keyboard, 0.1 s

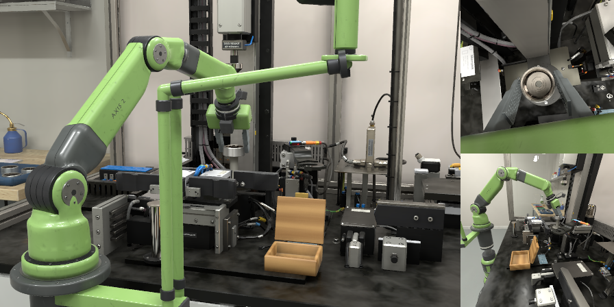R 12 231 1432, 13 84 53, 97 0 -23, 59. Camera 432, 0 17 99, 100 0 0

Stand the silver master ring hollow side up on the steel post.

> z21
